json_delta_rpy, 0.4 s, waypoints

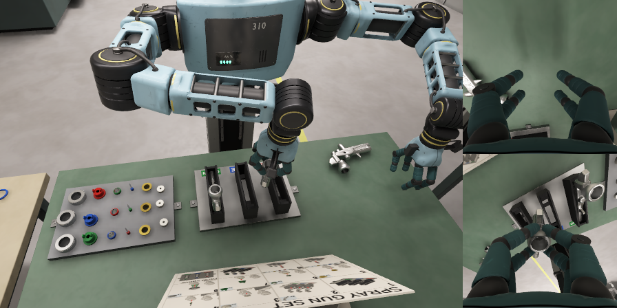R 409 17 202, -16 -3 -99, -40 -91 9, 2, tips 22 -7 128, 19 11 129, -19 11 129, -19 -13 130. L 429 423 99, 8 -2 -100, 99 -11 8, 50, tips 19 33 131, 19 -33 131, -19 -33 131, -19 33 131. Base. Camera 783 -140 715, -63 11 -77, 16 99 1

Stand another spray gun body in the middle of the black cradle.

{"right": {"position": {"x": -0.1, "y": -38.5, "z": -4.0}, "rotation": {"roll": 2.1, "pitch": -6.3, "yaw": 25.0}, "grip": 0.00, "thumb": {"thumb_x": -3.1, "thumb_y": 22.3, "thumb_z": -14.5}, "index": {"index_x": 0.0, "index_y": -38.7, "index_z": -29.9}, "middle": {"middle_x": 0.0, "middle_y": -36.6, "middle_z": -27.9}, "ring": {"ring_x": 0.0, "ring_y": 39.7, "ring_z": -29.9}}, "left": {"position": {"x": 0.3, "y": 0.9, "z": 0.0}, "rotation": {"roll": -0.1, "pitch": -0.2, "yaw": -0.1}, "thumb": {"thumb_x": 0.0, "thumb_y": -0.3, "thumb_z": -0.2}, "index": {"index_x": 0.0, "index_y": -0.8, "index_z": 0.0}, "middle": {"middle_x": 0.0, "middle_y": -1.1, "middle_z": 0.0}, "ring": {"ring_x": 0.0, "ring_y": 0.7, "ring_z": 0.0}}, "base": {"forward": 0.6, "left": 0.8, "turn_left": 0.0}}
